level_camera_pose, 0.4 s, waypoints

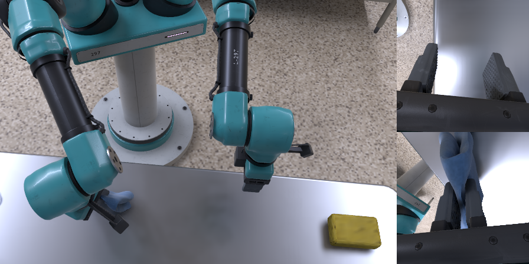R -162 799 327, 17 92 34, -41 38 -83, 10. L 172 803 387, 0 100 0, -6 0 -100, 59. Camera 1795, 6 85 52, 100 -7 0
R460700332517592534459538417010 L543701347500600500494500400059

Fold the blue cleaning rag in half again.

R461695328508598516456518412008
